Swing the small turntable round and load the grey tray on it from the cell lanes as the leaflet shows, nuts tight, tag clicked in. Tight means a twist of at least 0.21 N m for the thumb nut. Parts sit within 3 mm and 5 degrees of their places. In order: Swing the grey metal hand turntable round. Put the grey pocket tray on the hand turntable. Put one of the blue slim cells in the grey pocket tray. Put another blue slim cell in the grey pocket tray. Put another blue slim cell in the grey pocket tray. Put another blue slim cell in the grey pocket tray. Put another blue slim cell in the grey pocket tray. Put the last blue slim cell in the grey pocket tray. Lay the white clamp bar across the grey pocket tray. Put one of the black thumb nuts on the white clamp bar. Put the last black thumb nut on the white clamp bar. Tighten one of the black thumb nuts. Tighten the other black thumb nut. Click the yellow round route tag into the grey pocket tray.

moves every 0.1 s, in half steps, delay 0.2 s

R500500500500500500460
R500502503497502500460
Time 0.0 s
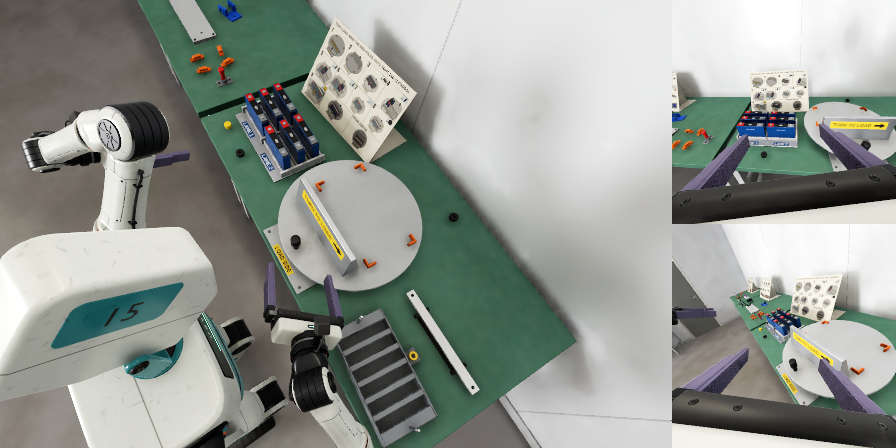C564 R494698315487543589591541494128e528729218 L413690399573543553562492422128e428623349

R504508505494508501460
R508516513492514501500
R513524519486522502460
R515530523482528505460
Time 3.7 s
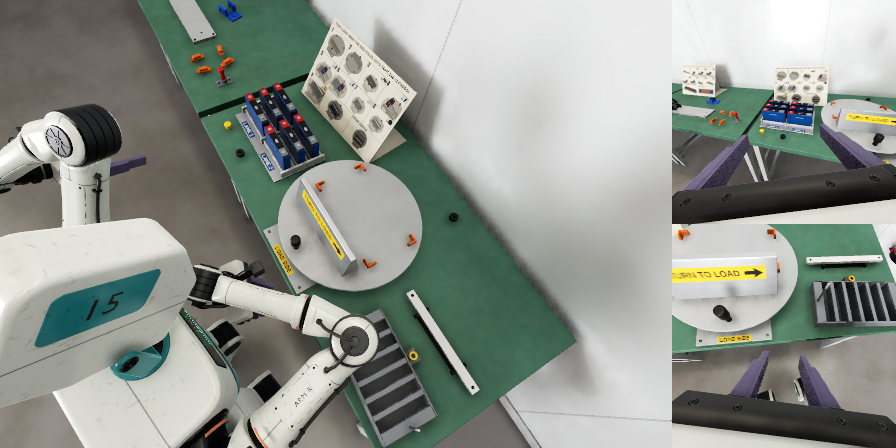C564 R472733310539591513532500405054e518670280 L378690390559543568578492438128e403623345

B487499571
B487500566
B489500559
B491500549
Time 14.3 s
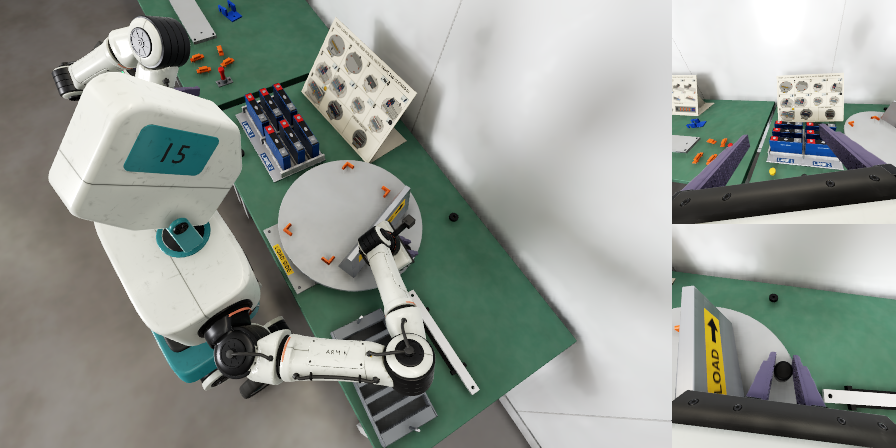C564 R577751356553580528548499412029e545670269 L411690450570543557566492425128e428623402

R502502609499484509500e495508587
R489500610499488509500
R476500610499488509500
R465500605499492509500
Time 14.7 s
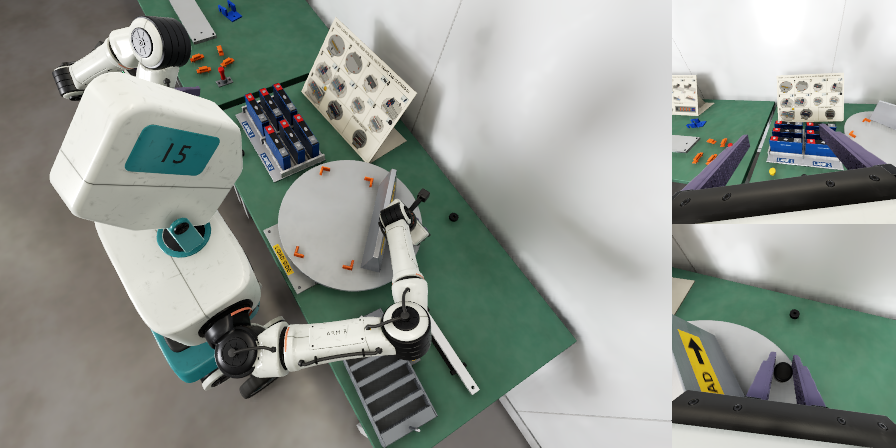C564 R583751376546583532559498419030e544671286 L411690450570544557566492425128e428623402

R457498595500494507500
R455498581501494506500
R456498562
R459498547500498503500
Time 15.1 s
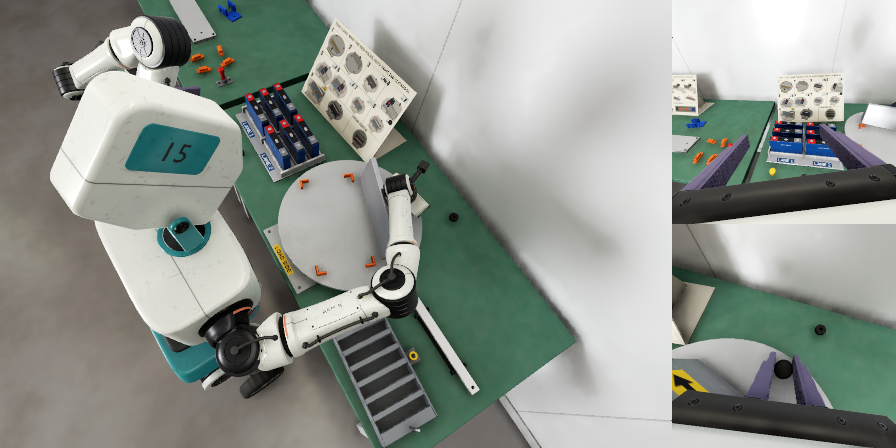C564 R581752395541585532563499422030e540676303 L411690451570544557566492425128e428623402

R466498535
R470498525
hold
hold
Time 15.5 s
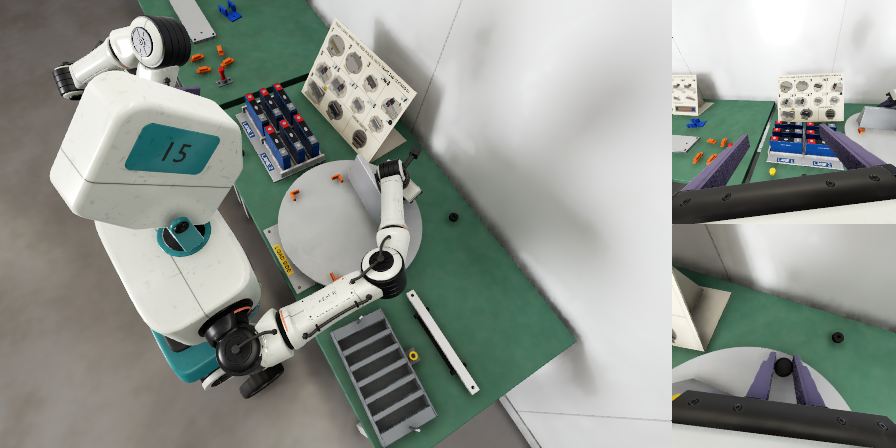C564 R576752404541585533563499423030e537677310 L411690451570544557566492425128e427623402

R486498500
hold
R486498500499500504518
hold
hold
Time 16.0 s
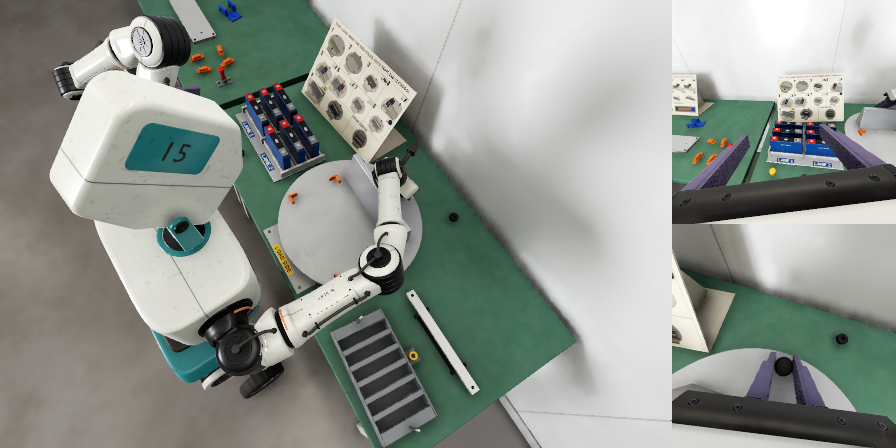C564 R576752405541585533564500423030e536677310 L411690451570544557566492425128e427623402

hold
hold
hold
hold
R494500501499500502500
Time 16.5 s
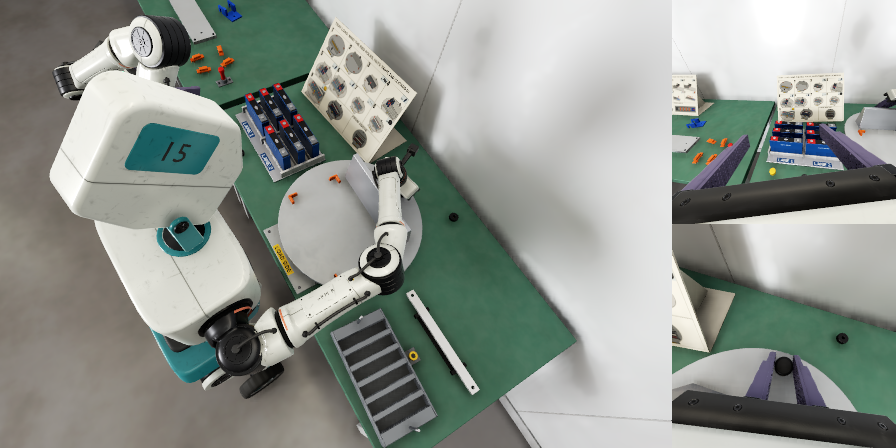C564 R575751405540585533564500423048e536677310 L411690450570543557566492425128e427623402

hold
hold
hold
hold
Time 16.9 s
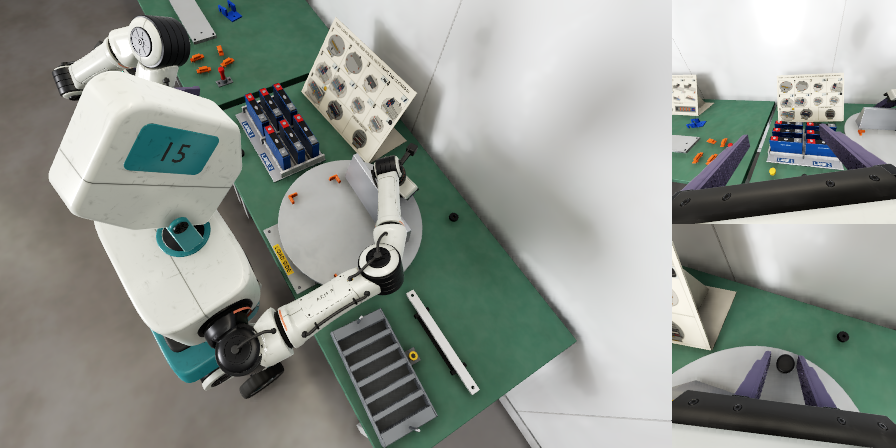C564 R574751405540586532564500423047e536677310 L411690450570543557566492425128e427623402

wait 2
R499484502500500500487
R500466500
R501442498500498500500
R501424496500496500500
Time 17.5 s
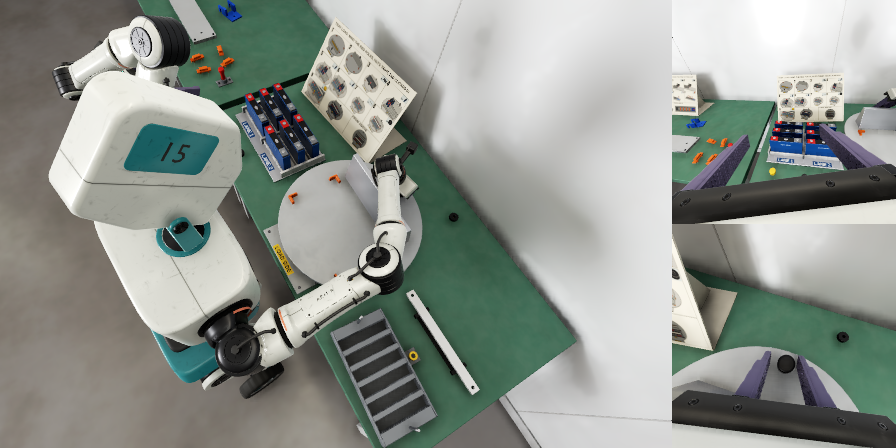C564 R574748405540586532564500423036e536675310 L411690450570543557566492425128e427623402

R503428490500490500500
R506446485500484500500
R512472476500476500500
R515490469500470500500e521496449
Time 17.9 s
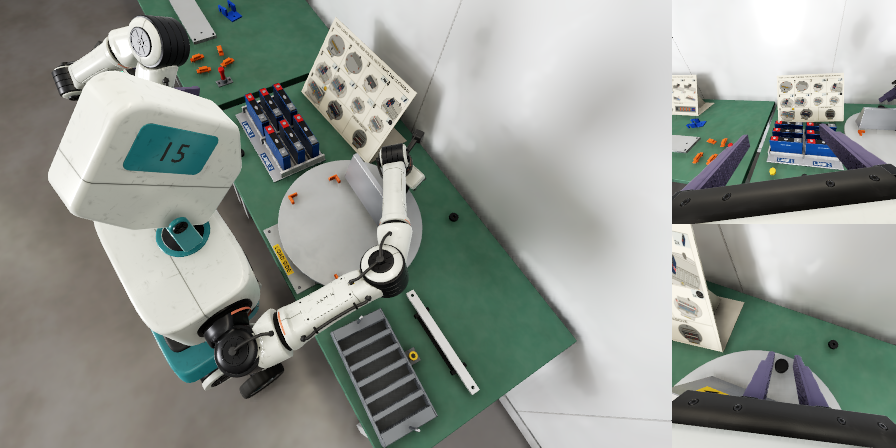C564 R575733403537586536569500428034e537669305 L411690450570543557566492425128e427623402

R515504464499466502500
R515510464499464502500
R514514463500462500500
R515514462500462500500
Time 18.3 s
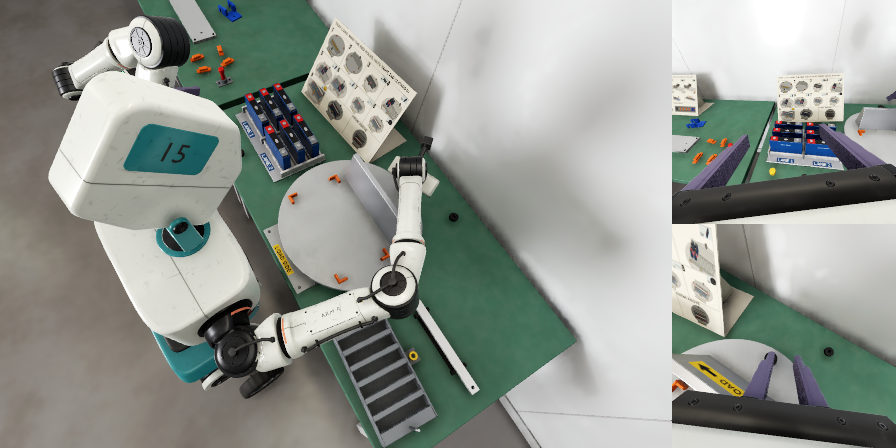C564 R578733396527586543585500447034e542670294 L411690450570543557566492425128e427623402

R515514462500462500500
R515514462500462500500
R514512459500462500500
R514512459499462502500
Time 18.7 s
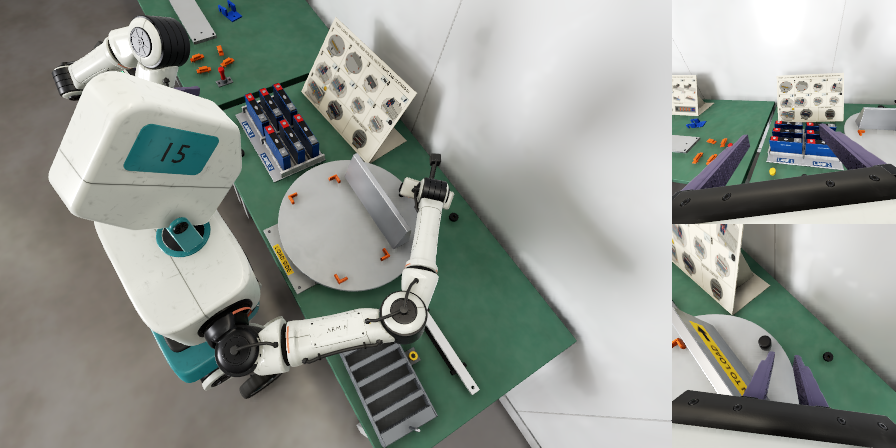C564 R581736387514586549596499473034e546676283 L411690450570543557566492425128e427623402

R513514460499462502500
R513514460500462500500
R514514459500462500500
R514512459500462500500
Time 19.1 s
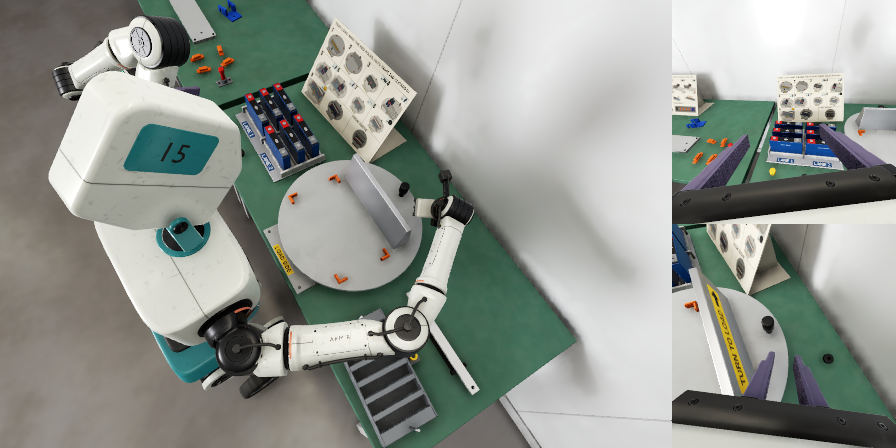C564 R584739378499586551600500502034e547682279 L411690450570543557566492425128e427623402

R513512458500462500500
R513514458500462500500
R513514458500462500500
R510514455498464499500
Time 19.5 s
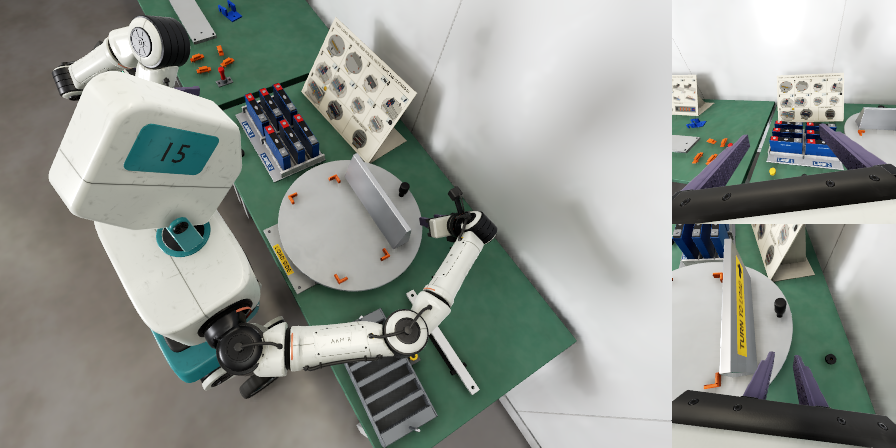C564 R587741369484586549595500530034e547686281 L411690450570543557566492425128e427623402

R503512451498464499500
R494512442498462499500
R481514433500462500500
R474514426500462500500
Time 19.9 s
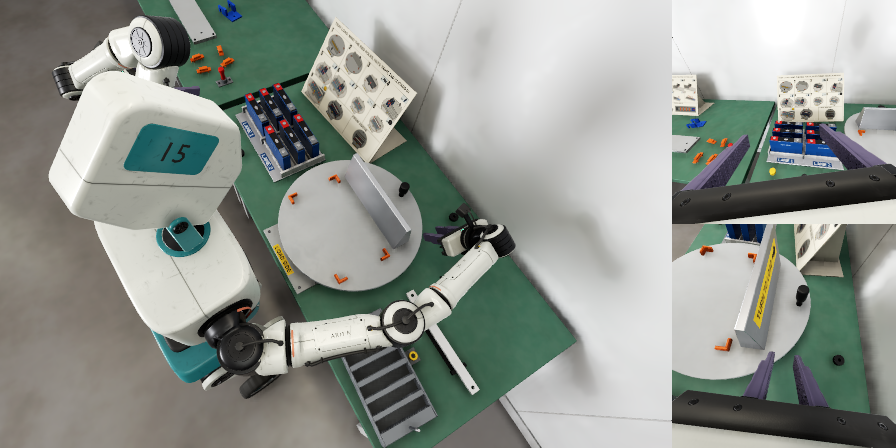C564 R588744358472586542583500555034e546688285 L411690450570543557566492425128e427623402

R466512420500462500500
R463512417500462500500
R461512416500462500500
R460512415500462500500
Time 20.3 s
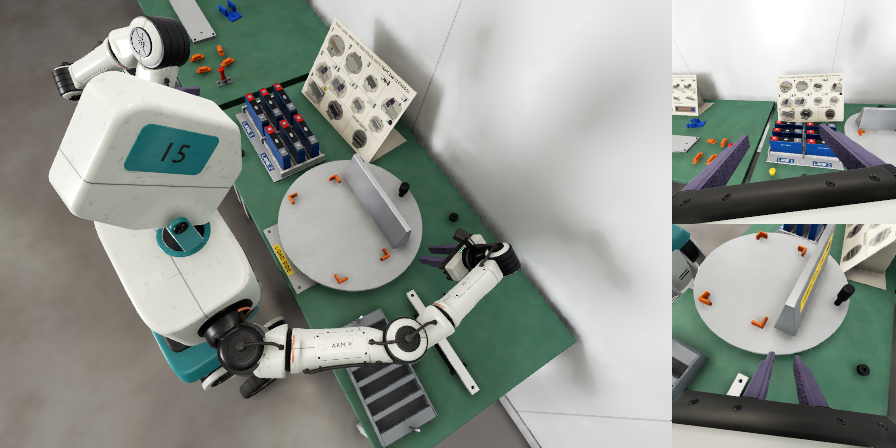C564 R581747341461586533564499577034e547689273 L411690450570543557566492425128e427623402

R460512415497462500500e496498446
R461512416497462500500e493496448
R463512417499464502500e493498451
R462514415499464502500
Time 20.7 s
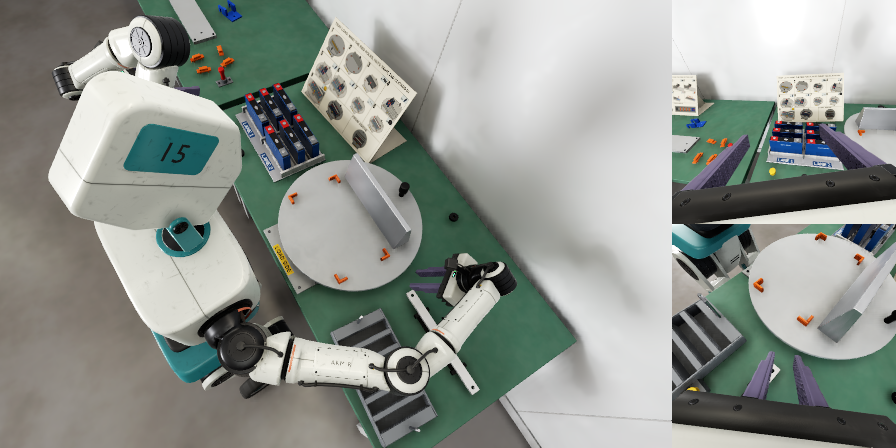C564 R573750323454587521540499592034e546689260 L411690450570543557566492425128e427623402

R462514415500462500500
R462512415500462500500
R464512416499462502500
R464512416499462502500
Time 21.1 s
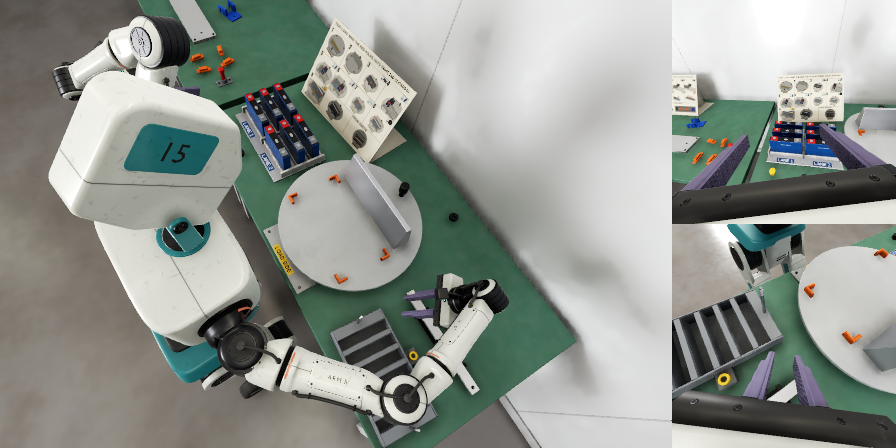C564 R564753304451587507513499599034e543690247 L411690450570543557566492425128e427623402

R465512414499462502500
R465512414499462502500
R466512417499464502500
R466512420500464500500
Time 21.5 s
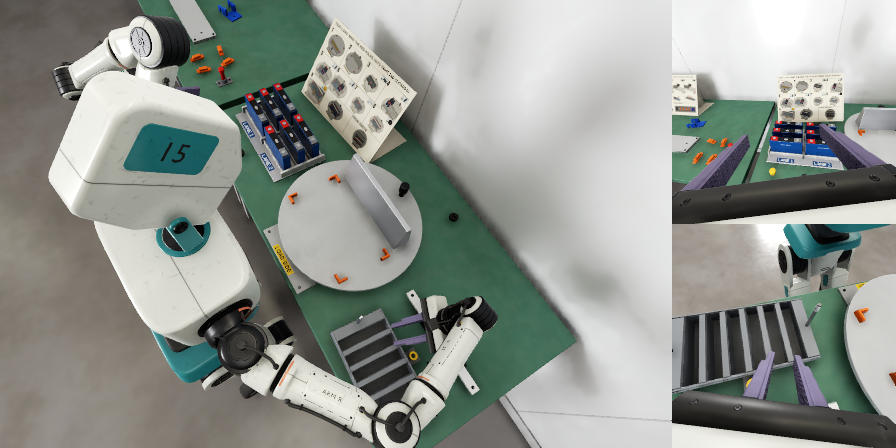C564 R557756285450587492484499599034e538690236 L411690450570543557566492425128e427623402

R470510428500468500500
R477508442498474499500
R484506460497482500500
R490504476499490502500
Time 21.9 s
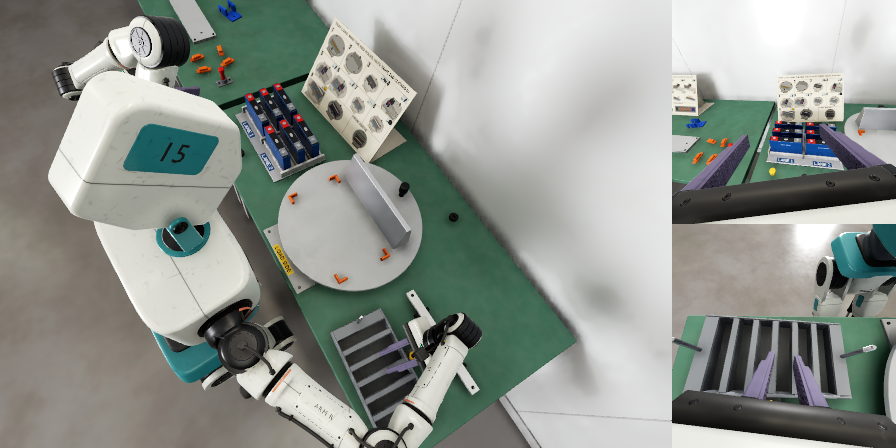C564 R550758270454587481461500592034e532690226 L411690450570543557566492425128e427623402

R495502489
R500500497500498500500
hold
hold
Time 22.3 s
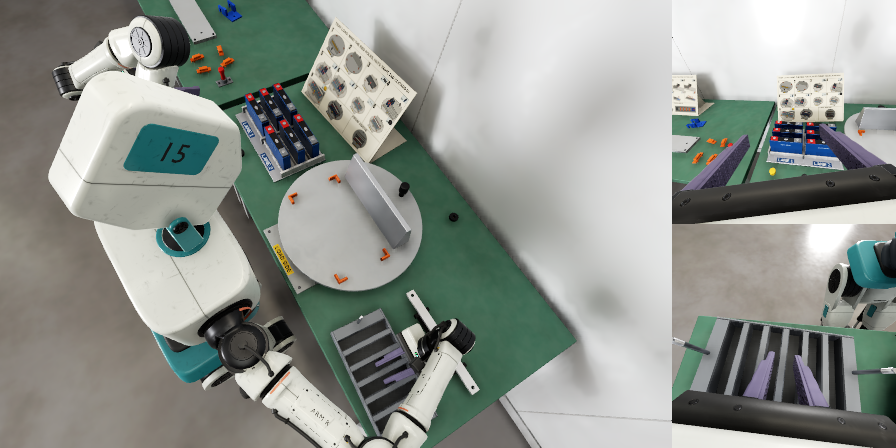C564 R549758266455587478457500590034e531690224 L411690450570543557566492425128e427623402

hold
R500514500
R501528498
R501538498
R501542498
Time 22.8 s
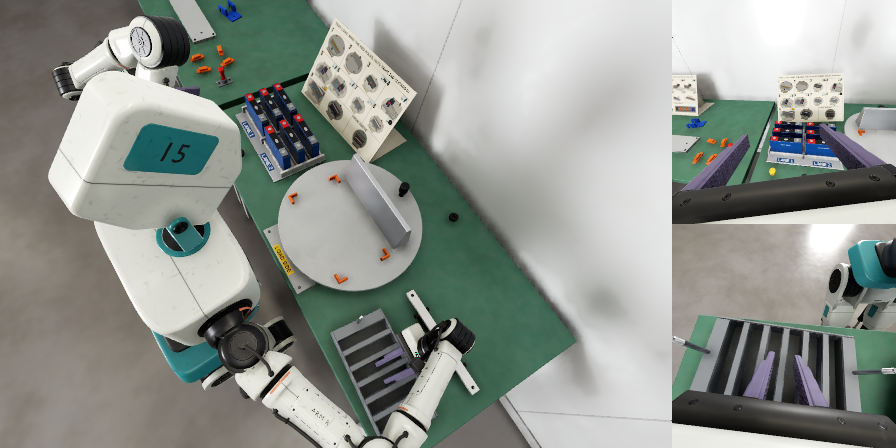C564 R549760266455587478456500590034e531691225 L411690450570543557566492425128e427623402

R500538500
R500528500
R500514500
hold
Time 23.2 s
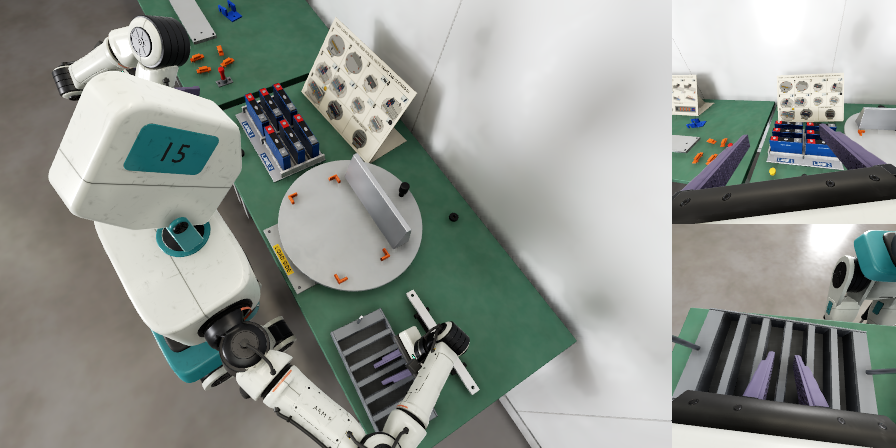C564 R549769266455586478456500590034e532692226 L411690450570543557566492425128e427623402

hold
R500500500500500500465
hold
hold
hold
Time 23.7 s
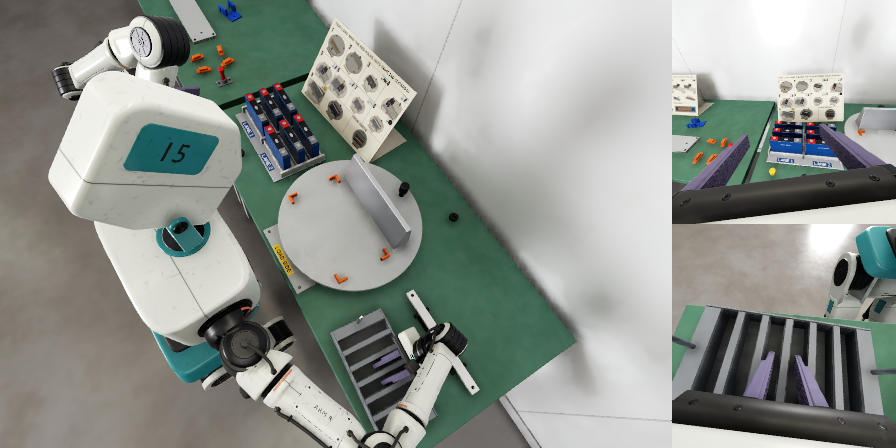C564 R549770266455587478456500590031e532693226 L411690450570543557566492425128e427623402

hold
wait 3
R500484500
R499464502e500488497
R497440508500506500500e496480492
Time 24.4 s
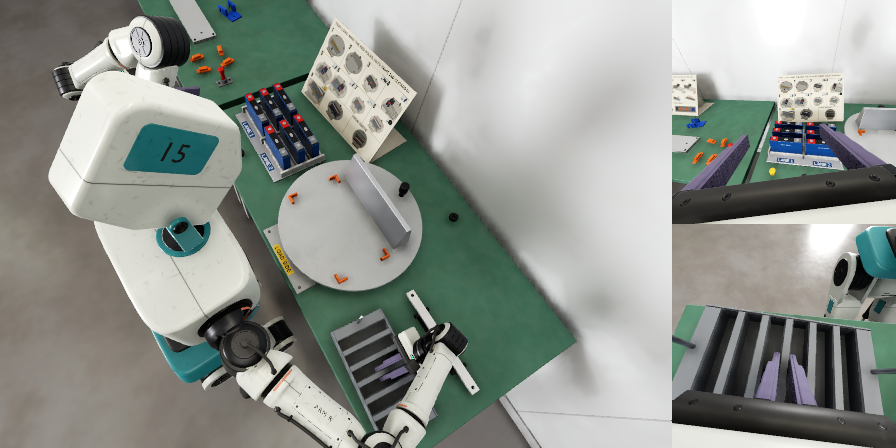C564 R549769266455586478456500590016e532692226 L411690450570544557566492425128e427623402

R496422517500512500500
R493428527500518500500
R489442534500524500500
R487458540499530502500
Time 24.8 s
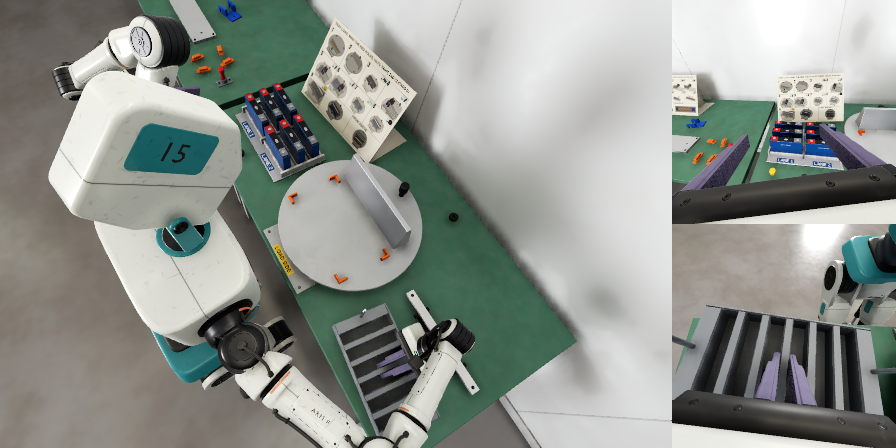C564 R548755269454587482464500593016e531689224 L411690450570543557566492425128e427623402

R485466546500532503500
R484472550502534501500
R484472550500536500500
R485472548500536500500
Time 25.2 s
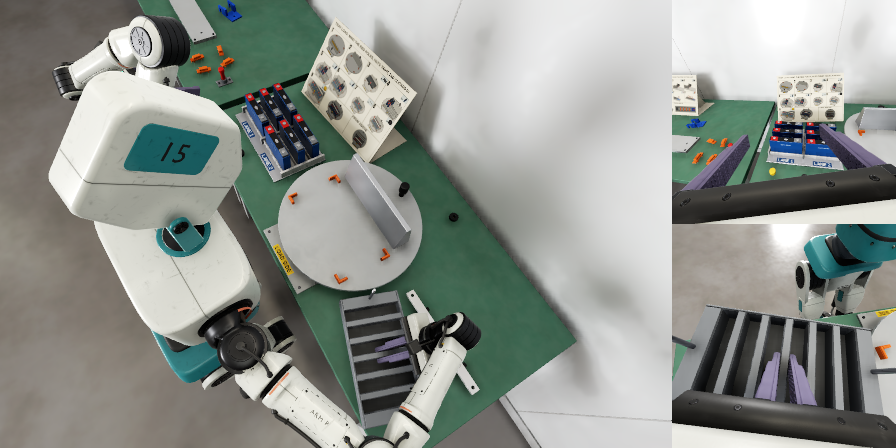C564 R545748279450587494489500599016e531688224 L411690450570544557566492425128e427623402

R485472548502534501500
R485472548502534501500
R487472547502536501500
R487470547500536500500
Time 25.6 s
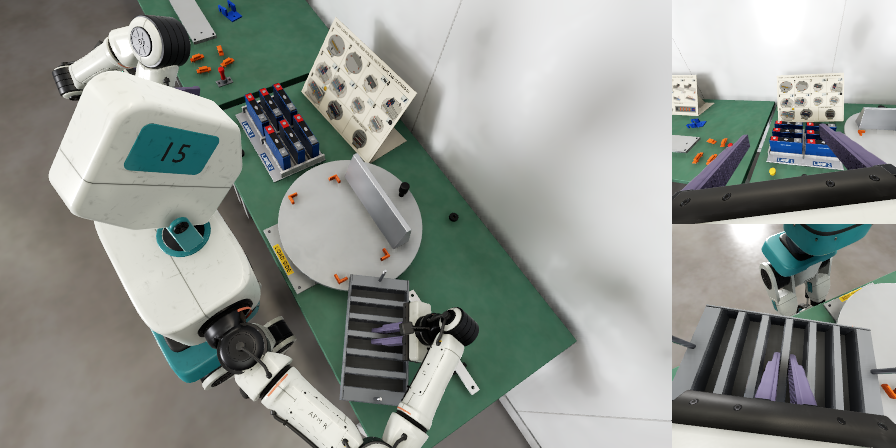C564 R542743289451587508517500599016e530687223 L411690450570544557566492425128e427623402

R488470548500536500500
R487472550502534501500
R488472548502534501500
R487470547502536501500
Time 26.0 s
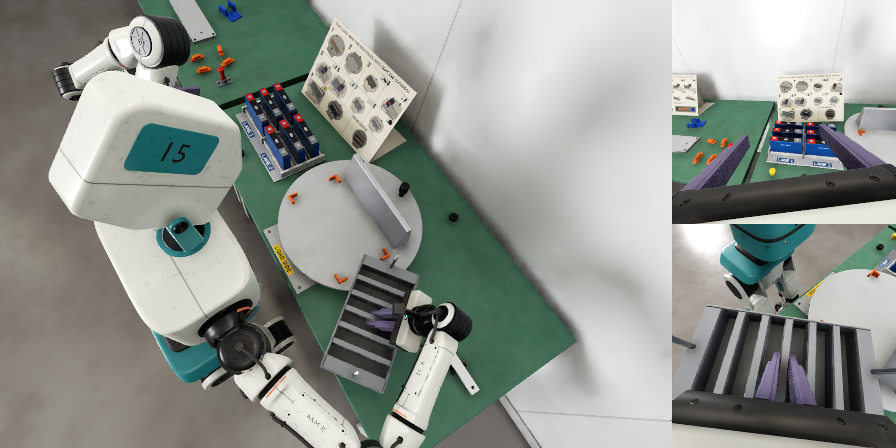C564 R539738300455587522544500590016e529687222 L411690450570544557566492425128e427623402

R487470547502536501500
R489472546500536500500
R489472546500534500500
R489470546502534501500
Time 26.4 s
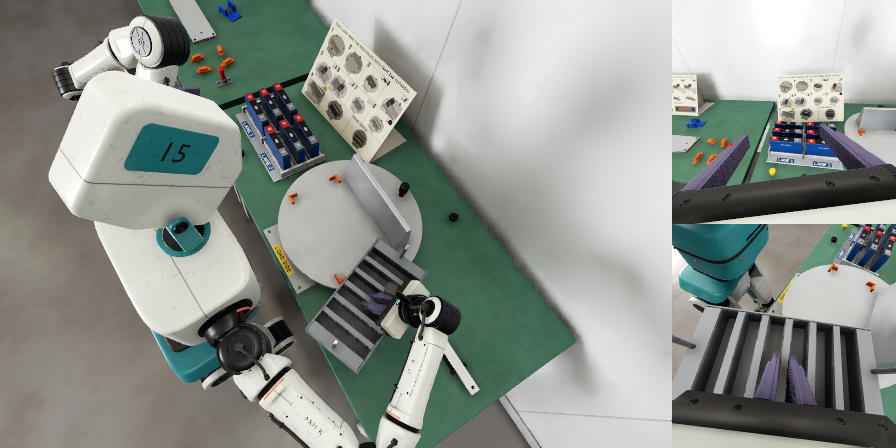C564 R536733310463587533567500574016e528686221 L411690450570544557566492425128e427623402

R489470546502536501500
R489474546502536501500e503488507
R489476546502534501500
R490478545500534500500
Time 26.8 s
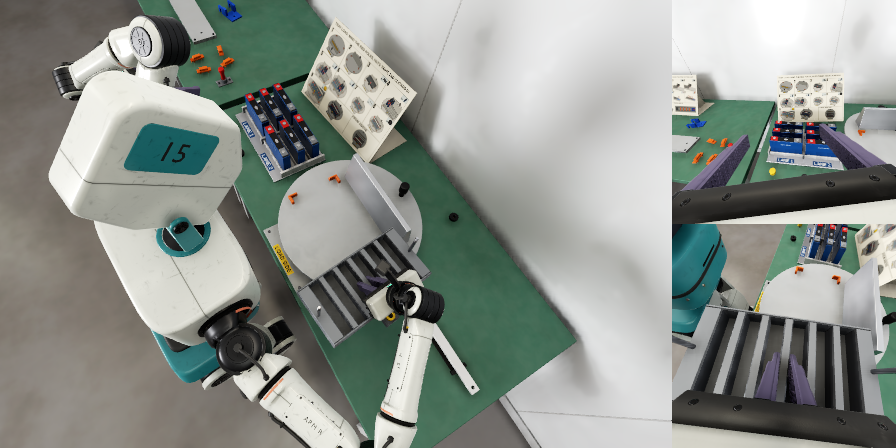C564 R534727321474587542585500553016e529685222 L411690450570544557566492425128e427623402

R489482544500536500500
R489484544502536501500
R490484545502534501500
R492484543502534501500
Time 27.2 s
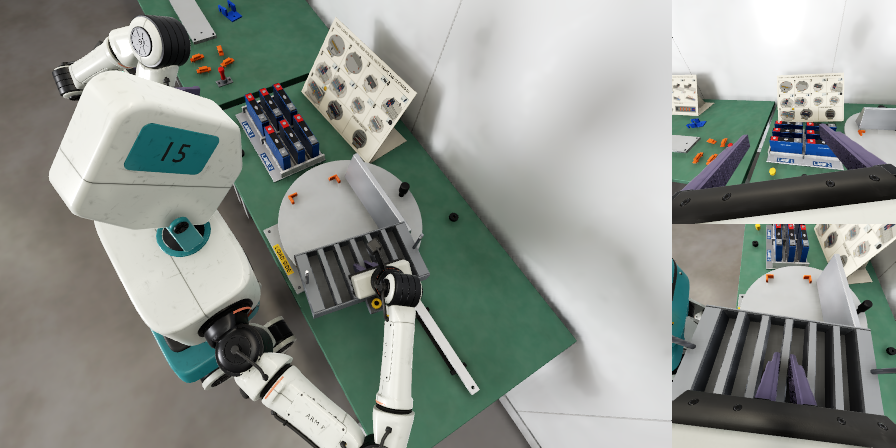C564 R531724330487587548596500527016e532683225 L411690450570544557566492425128e427623402

R489486544502534501500
R489486544500534500500
R490486542500536500500e523470548
R488486541502536501500
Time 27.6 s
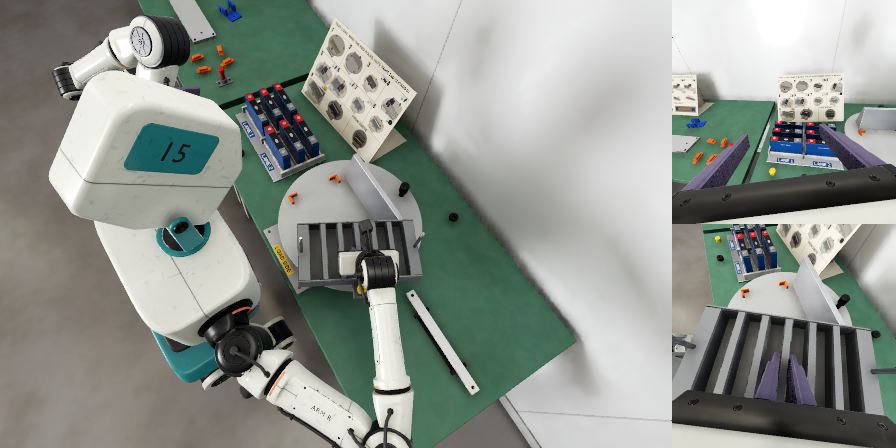C564 R530722340500587549600500500016e537679234 L411690450570544557566492425128e427623402

R488484541503534500500
R488486541500534500500
R490486542500536500500
R491486540502534501500
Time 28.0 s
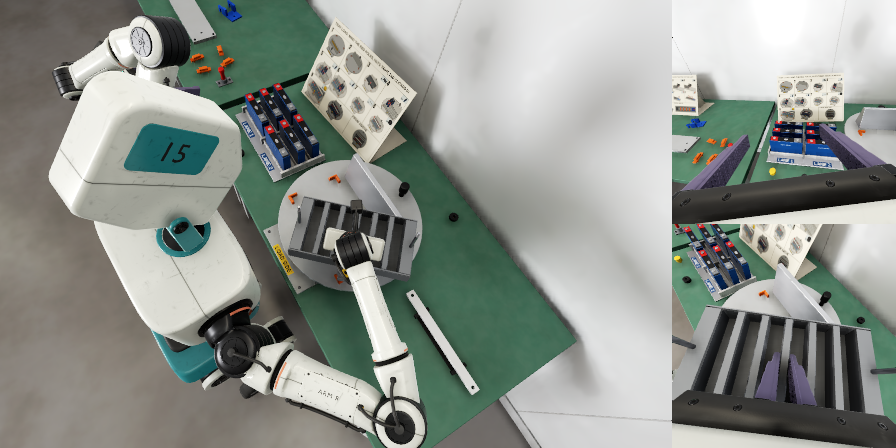C564 R527720349514587547596499472016e541672247 L411690450570544557566492425128e428623402

R490484539502534501500
R488484538502534501500
R487484540501534498500
R487486540501534498500
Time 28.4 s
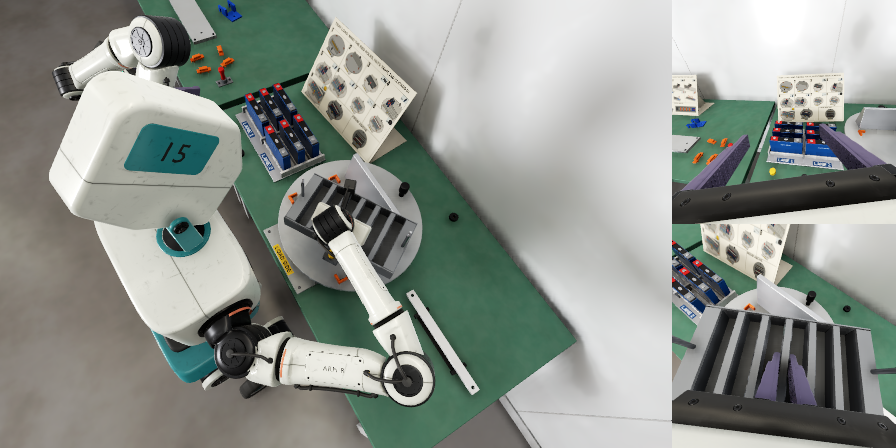C564 R525718358526587542585500447016e543665264 L411690450570544557566492425128e428623402

R488486541503534500500e482462581
R488488538503534500500
R487492535501532498500
R489506529500528500500
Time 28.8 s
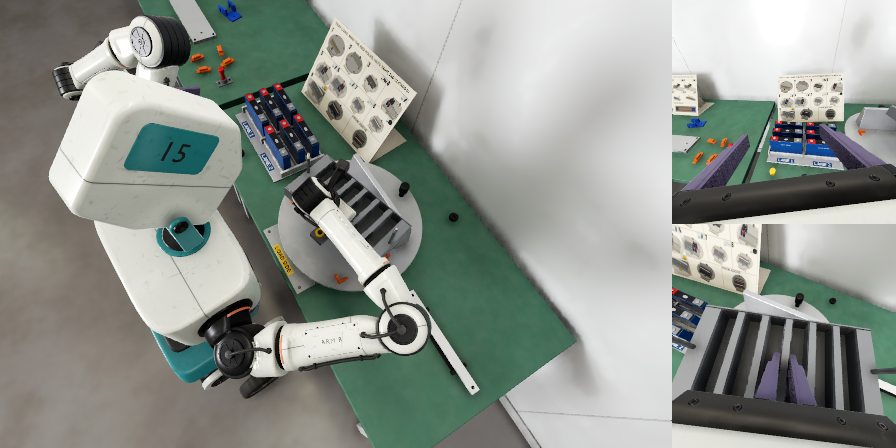C564 R523716367537586534567500425016e540657283 L411690450570544557566492425128e428623402

R492522526502522501500
R495546518502516501500
R496568509500510500500
R497584505
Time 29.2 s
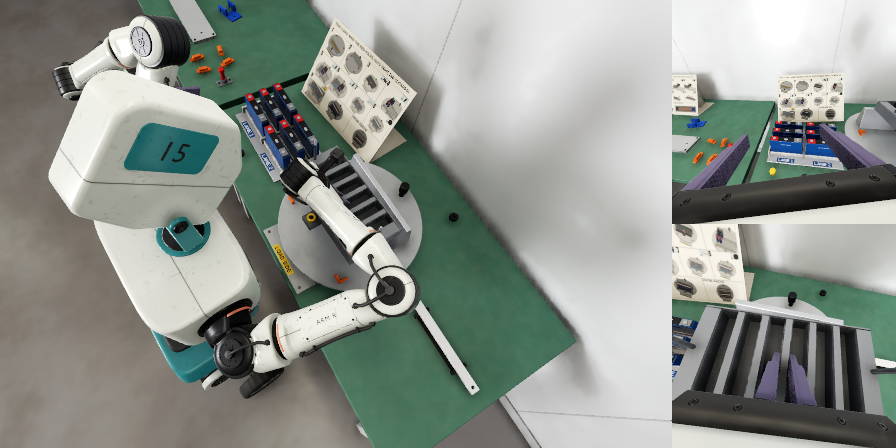C564 R521722373543587526552500414016e537658295 L411690450570544557566492425128e427623402

R497592500
R497584498e502538521
R497568498e499528519
R498544499
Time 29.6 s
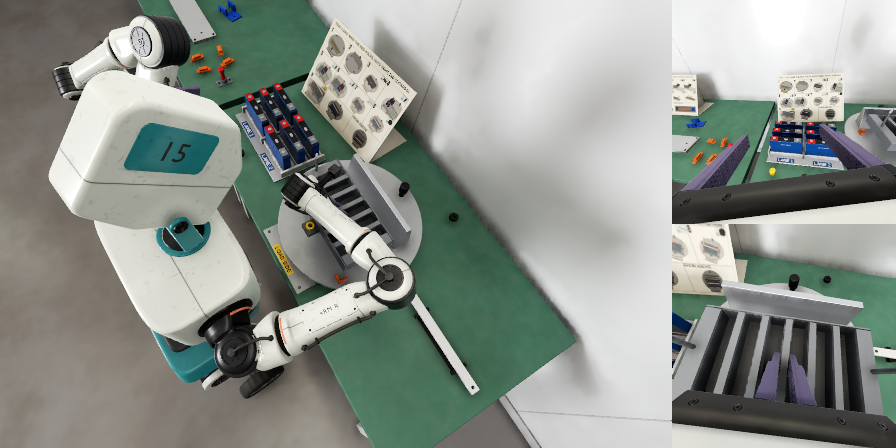C564 R521741374543587525550500414016e539667300 L411690450570544557566492425128e427623402

R500526497
R498508499
hold
hold
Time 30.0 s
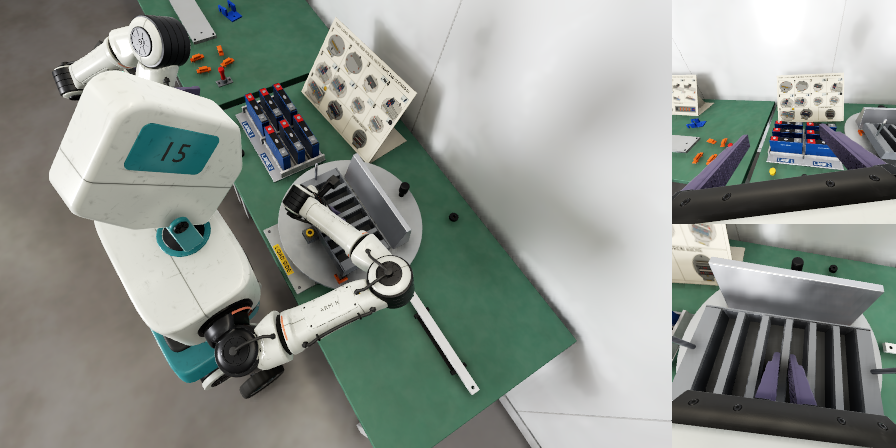C564 R521749374543587525550500414016e539670302 L411690450570544557566492425128e427623402

hold
R498496499501502498500
hold
R498496499
hold
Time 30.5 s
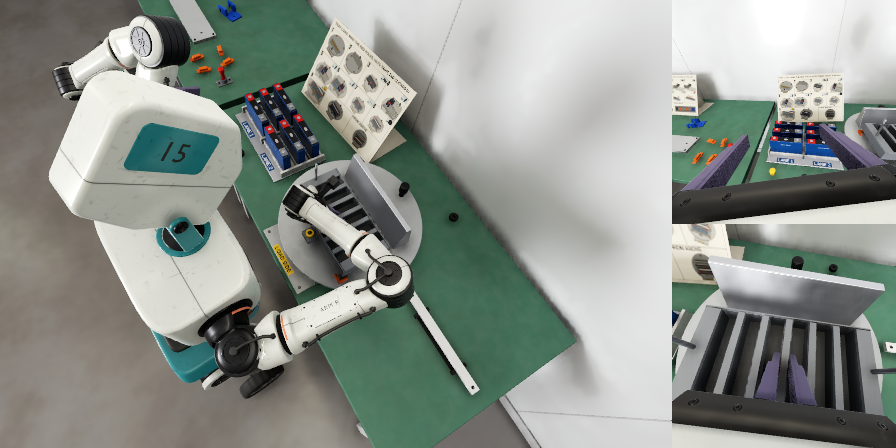C564 R521749373543586525550500413016e539670302 L411690450570544557566492425128e427623402

hold
hold
hold
R500494500
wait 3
R496506499498502499500
R494516498500502497500
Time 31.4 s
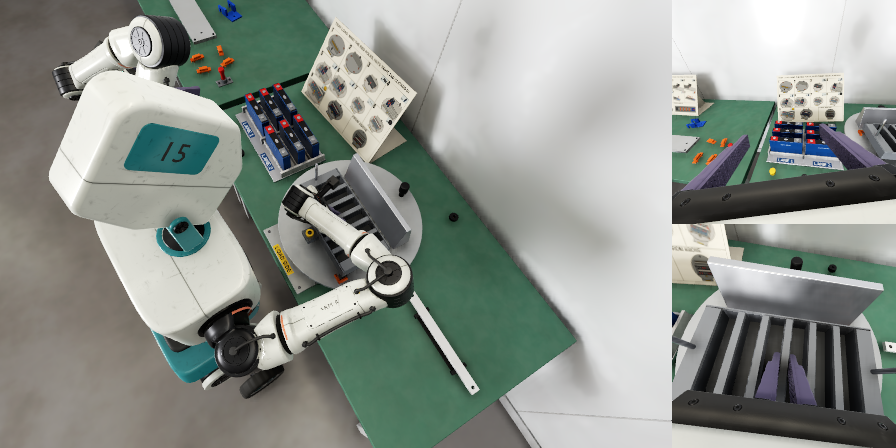C564 R521749374543586525550500413016e539670302 L411690450570544557566492425128e427623402

R497520498
R500516497
R500516497
R498514499
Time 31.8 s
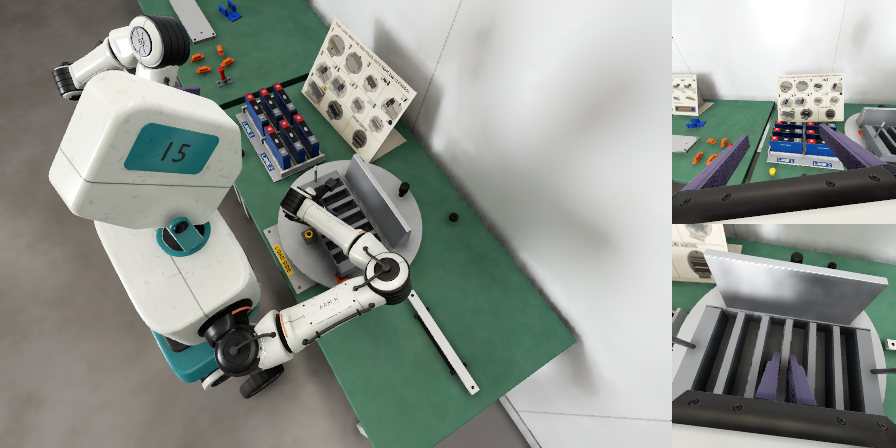C564 R520753373545586525549500413016e539673304 L411690450570544557566492425128e427623402

R497506500
hold
R498498499498500499500
hold
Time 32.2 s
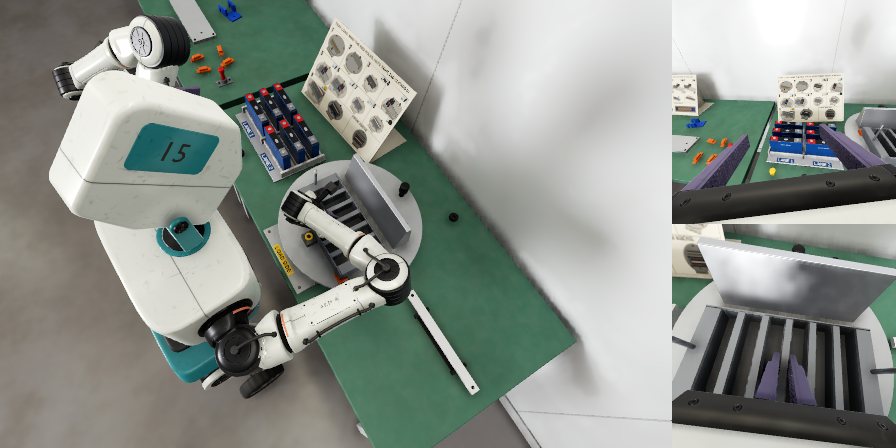C564 R520756373544586525549500413016e539674304 L411690450570544557566492425128e427623402

R500502500498500499516
hold
hold
hold
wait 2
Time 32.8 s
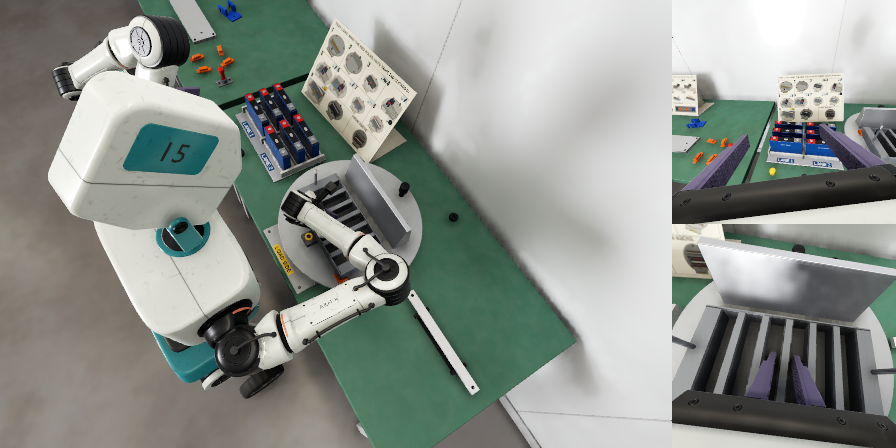C564 R520756373544586525549499413032e539674304 L411690450570543557566492425128e427623402

hold
hold
R501500498
hold
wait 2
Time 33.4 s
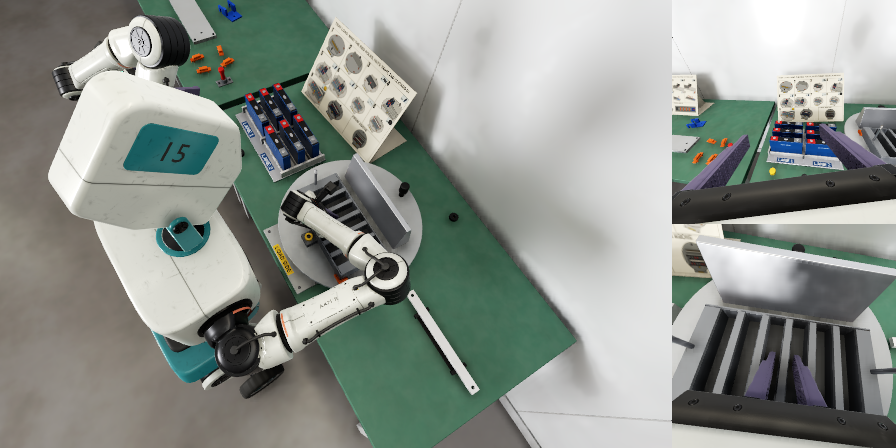C564 R520756373545586524549499413032e539674304 L411690450570543557566492425128e427623402

R500486500 L494500501498496503460e505498489
R500468500 L488498499494492505460e511494478
R502444497 L480496498488486511460e521494463
R506428495500496500500 L470496498483482517500e532496451
R518428488500490500500 L465494497482478522460e542502451
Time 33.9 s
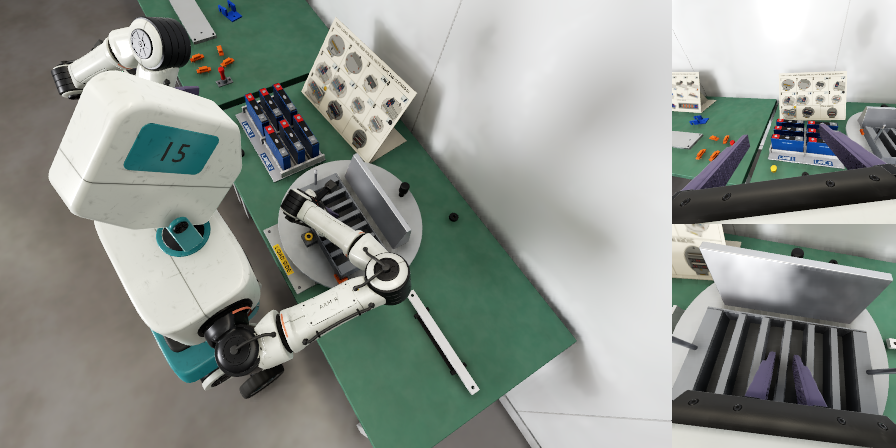C564 R520751373545586524549499413032e539671303 L409690450566547558569491428120e430622397

R529440479502486501512 L463494496482474522460e553516464
R545460468502480501500 L469490495482474522470
R558478460500472500500 L475486494483474520500
R568490452501468498500 L477484491485472521500
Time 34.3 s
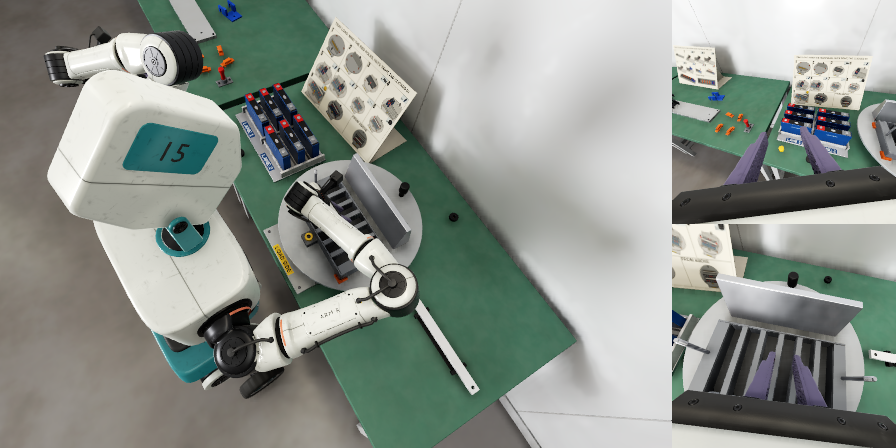C564 R525737370542586529556500417032e542665288 L401689450547564560582494443041e441625389

R571498448503466500500e509522362 L480482491487472522500e568558497
R571502445503464500500 L484482488488472521500e569576520
R570500446503464500500 L488484489489470519500e562584529
R570502446500464500500 L492484487491470520500e554584524
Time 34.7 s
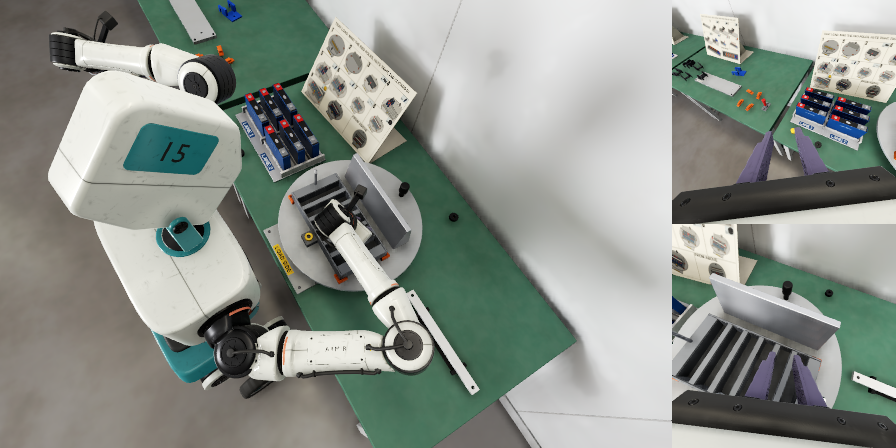C564 R540735359534585539575501434039e544670259 L396685448523577560592503461040e455638389

R572502446501464498500 L494482484491472520500e547584523
R572502443503464500500 L497484483491470520500e537578514
R566504441503464500500 L497486483491470520500e531578515
R561510438501462498500 L497488480493470520500e524580522
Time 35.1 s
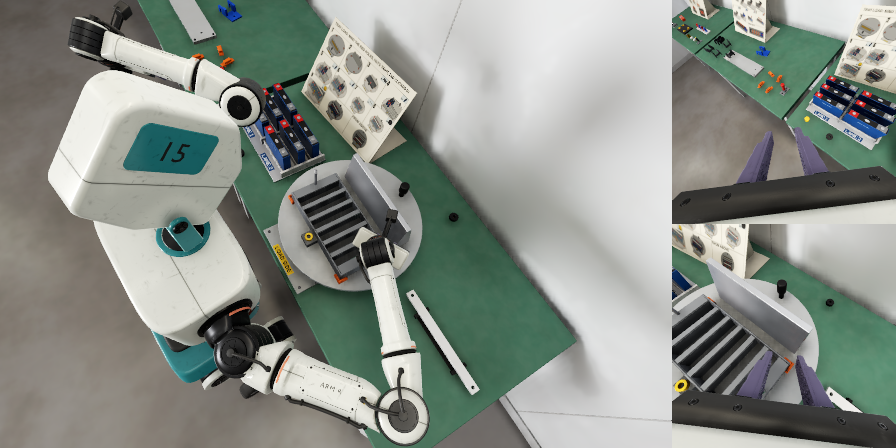C564 R555735347522585548590501456044e538677237 L395681444497583556597515482040e466656393

R558516436501462498500 L498490479495470521500e518576515
R553520432501464498500 L497490476495470521500
R548524429501464498500 L498490474495470521500
R545526426501462498500 L497492473495470521500
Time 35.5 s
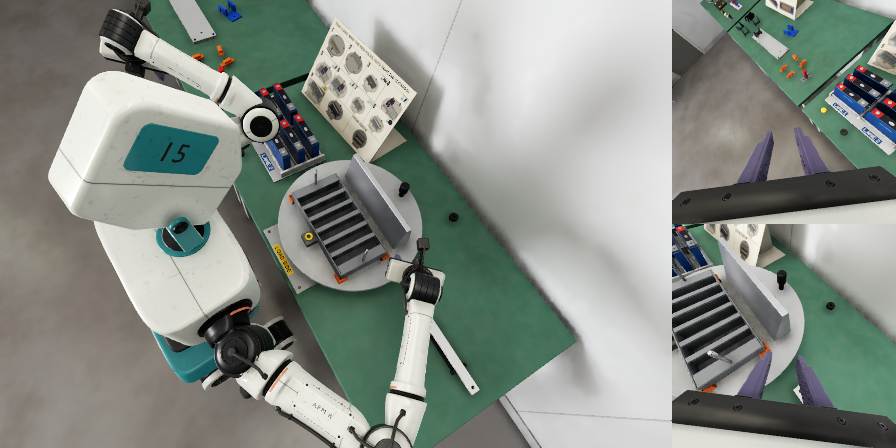C564 R569738333508584554598502482044e533682227 L394678440472583549595530504040e470672396

R543528425501462498500 L497492473495470521500
R543528425501464498500 L495490472497470522500e494568530
R544528424501464498500 L494490471497470522500e486566537
R543530425501462498500 L492490473497472522500e488556524
